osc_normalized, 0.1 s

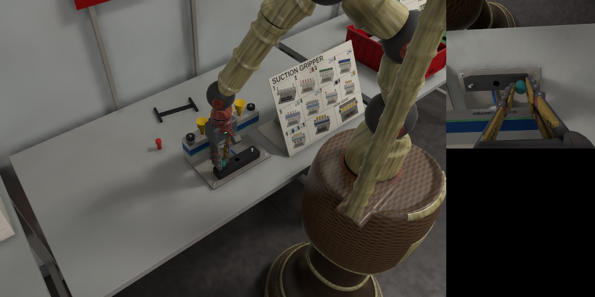R 415 259 83, 1 0 -100, 14 99 0, 26. Base. Camera -195 831 1018, 50 -48 -72, -70 -72 -1

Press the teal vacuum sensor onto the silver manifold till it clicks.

[0.001, -0.001, -0.015, 0.000, 0.000, 0.000, 0.76, 0.000, 0.000, 0.000]
